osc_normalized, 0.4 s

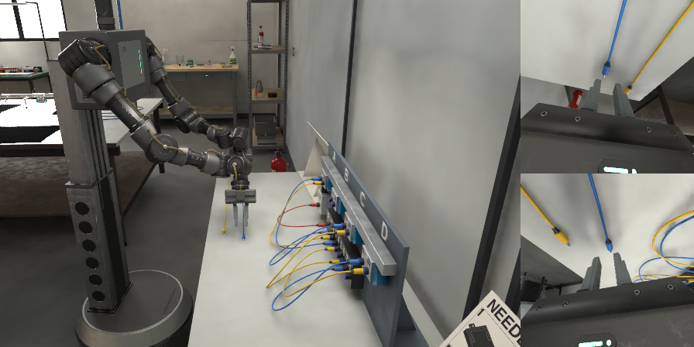R 584 -281 54, 7 -51 -86, 99 14 0, 24. L 510 256 53, -6 40 -91, -99 -16 0, 24. Base. Camera 761 -1505 731, -8 93 -37, 100 9 0

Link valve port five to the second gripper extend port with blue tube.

[0.016, -0.017, -0.047, 0.000, 0.000, 0.000, 0.57, 0.019, -0.013, -0.051, 0.000, 0.000, 0.000, 0.57, 0.000, 0.000, 0.000]
